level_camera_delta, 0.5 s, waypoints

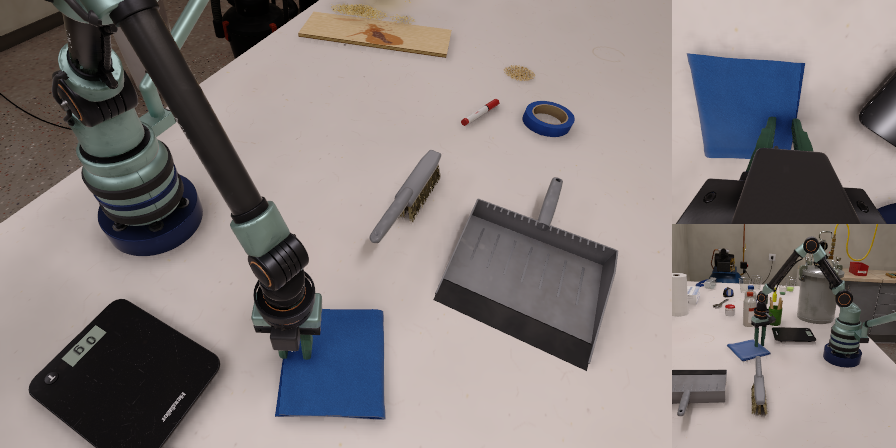R -53 568 226, 1 100 0, -100 1 4, 23. Camera 1494, 1 77 63, 100 -1 0

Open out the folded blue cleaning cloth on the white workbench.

R500509500500500500497
